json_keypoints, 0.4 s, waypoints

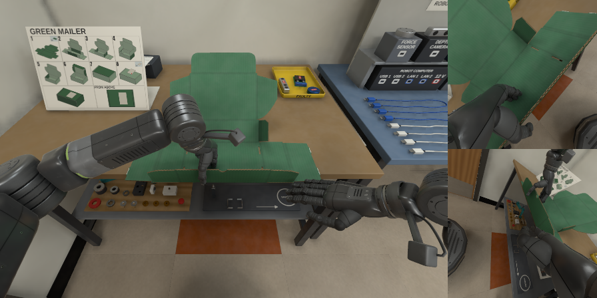R 361 -247 801, 0 0 -100, 57 82 0, 42, tips 54 91 68, 27 143 97, 5 153 102, -18 146 96, -39 125 83. L 488 49 815, -30 8 -95, -92 25 31, 69, tips 17 -21 124, 21 -106 124, 4 -104 125, -13 -107 122, -28 -104 102. Base. Head 0 37. Camera 161 -1 1262, 69 0 -73, 0 -100 0
{"right": {"points": [361.2, -246.4, 920.9, 343.2, -272.2, 801.0, 378.6, -220.8, 800.9], "thumb": [54.5, 90.8, 68.3], "index": [26.9, 143.4, 96.8], "middle": [4.5, 153.0, 102.1], "ring": [-18.0, 146.2, 96.3], "little": [-38.7, 124.6, 83.5]}, "left": {"points": [524.0, 39.5, 928.8, 446.7, 59.8, 828.8, 528.4, 37.8, 800.9], "thumb": [16.6, -20.9, 123.8], "index": [21.2, -106.2, 124.0], "middle": [4.1, -103.9, 125.2], "ring": [-12.6, -106.8, 121.6], "little": [-28.0, -104.0, 102.5]}, "base": [0.0, 0.0, 0.000], "head": [0.001, 0.645]}

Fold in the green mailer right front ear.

{"right": {"points": [393.1, -247.6, 923.4, 374.1, -275.3, 804.1, 409.5, -224.1, 802.8], "thumb": [54.3, 90.9, 68.3], "index": [27.0, 143.8, 96.4], "middle": [4.4, 153.0, 102.0], "ring": [-18.3, 147.5, 94.4], "little": [-39.1, 126.0, 81.4]}, "left": {"points": [525.5, 39.6, 923.2, 460.2, 56.5, 819.8, 512.9, 42.2, 800.5], "thumb": [21.9, -57.9, 116.9], "index": [21.1, -106.4, 124.4], "middle": [4.2, -111.9, 124.5], "little": [-28.1, -104.5, 102.4]}, "base": [-0.1, 0.0, 0.000]}
